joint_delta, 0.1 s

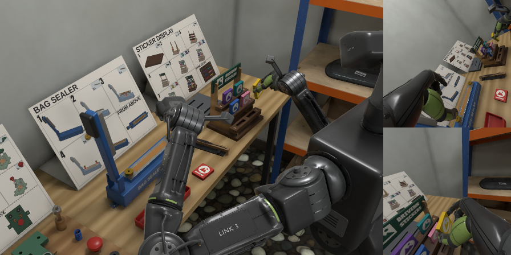R joints 27 13 -13 121 -20 -97 88, 553 -261 175, 70 16 -70, 31 -95 10, 29, tips 15 16 124, 16 76 125, 6 45 63, -10 43 56, -22 42 51. L joints 63 78 -37 132 76 -60 24, 439 236 299, 39 -11 -91, -78 48 -39, 41, tips 15 -8 124, 14 -85 125, 6 -43 74, -10 -41 66, -21 -39 60. Torso joints 381. Base. Camera -242 778 946, 60 -53 -60, -66 -75 0

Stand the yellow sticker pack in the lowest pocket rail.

R438496472486439576635485t501518497i502483497m500500500r500500500l500500500 L500499500500499500500501t500501500i500499500m500500500r500500500l500500500 B500500500
